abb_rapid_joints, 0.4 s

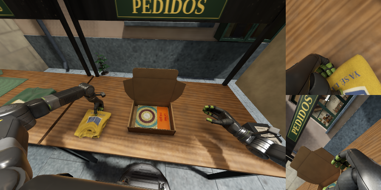R joints 32 86 -75 105 45 44 111, 389 -301 1033, 18 98 0, 98 -18 0, 60, tips 15 9 125, 21 85 126, 4 84 125, -13 85 121, -27 87 109. L joints 63 56 -82 76 78 -69 17, 441 391 847, -56 3 -83, -83 5 56, 42, tips 15 -17 124, 21 -73 125, 4 -74 125, -13 -76 121, -27 -74 109. Torso joints 369. Base. Camera 72 8 1463, 69 8 -72, 11 -99 0
T_ROB_R: MoveAbsJ [32.0,86.2,-74.9,104.5,45.0,43.7,110.9], vmax, fine, tool0;
T_ROB_R: g_MoveTo 60.4;
T_ROB_R: Set_thumb [15.3,9.2,124.9];
T_ROB_R: Set_index [20.8,85.1,125.6];
T_ROB_R: Set_middle [4.1,84.3,125.5];
T_ROB_R: Set_ring [-12.6,85.4,121.4];
T_ROB_R: Set_little [-27.1,86.8,108.8];
T_ROB_L: MoveAbsJ [63.1,56.4,-82.0,75.7,78.3,-69.5,16.8], vmax, fine, tool0;
T_ROB_L: g_MoveTo 41.7;
T_ROB_L: Set_thumb [15.4,-16.6,124.4];
T_ROB_L: Set_index [20.6,-73.0,124.9];
T_ROB_L: Set_middle [4.1,-73.7,124.6];
T_ROB_L: Set_ring [-12.6,-76.1,121.5];
T_ROB_L: Set_little [-27.4,-74.2,108.9];
Set_torso [369.3];
Set_base [0.0,0.0,0.0];

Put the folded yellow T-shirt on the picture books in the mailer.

T_ROB_R: MoveAbsJ [32.0,86.3,-74.9,104.6,45.0,43.7,110.9], vmax, fine, tool0;
T_ROB_R: g_MoveTo 60.8;
T_ROB_R: Set_thumb [15.4,8.9,124.9];
T_ROB_R: Set_middle [4.1,83.6,125.3];
T_ROB_R: Set_little [-27.2,86.9,108.7];
T_ROB_L: MoveAbsJ [62.5,56.2,-82.3,75.2,78.3,-69.2,16.5], vmax, fine, tool0;
T_ROB_L: g_MoveTo 30.6;
T_ROB_L: Set_thumb [15.4,-22.9,124.4];
T_ROB_L: Set_index [20.6,-66.2,125.0];
T_ROB_L: Set_middle [4.1,-67.7,125.4];
T_ROB_L: Set_ring [-12.6,-68.0,121.5];
T_ROB_L: Set_little [-27.3,-65.8,108.9];
Set_base [-0.1,-0.1,0.0];
